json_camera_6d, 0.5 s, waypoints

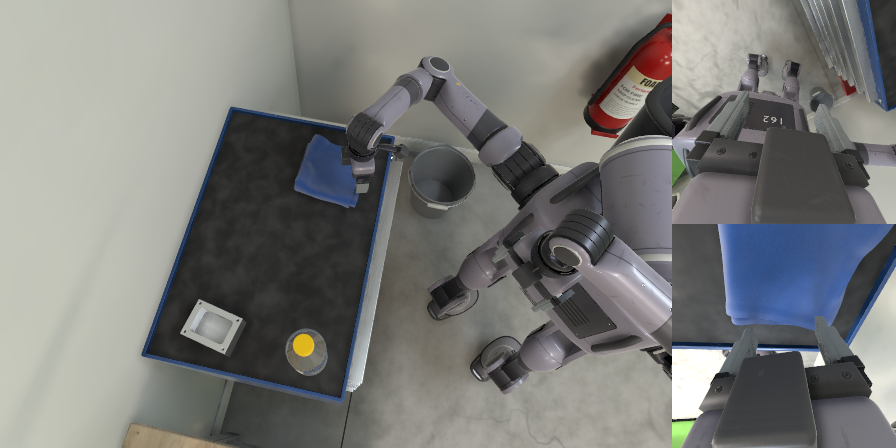R 58 -129 1145, 0 29 96, -8 -95 29, 83. L 320 96 799, 0 37 93, -54 -78 31, 94. Camera 1070, 0 -37 -93
{"right": {"position": [0.058, -0.129, 1.145], "rotation": [-0.996, 0.081, -0.024, -0.084, -0.953, 0.292], "gripper": 0.083}, "left": {"position": [0.320, 0.096, 0.799], "rotation": [-0.840, 0.503, -0.202, -0.542, -0.780, 0.311], "gripper": 0.094}}

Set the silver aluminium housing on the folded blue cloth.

{"right": {"position": [0.009, -0.159, 1.109], "rotation": [-0.935, -0.151, -0.321, 0.025, -0.931, 0.364], "gripper": 0.003}, "left": {"position": [0.320, 0.096, 0.799], "rotation": [-0.840, 0.504, -0.201, -0.542, -0.781, 0.311], "gripper": 0.094}}
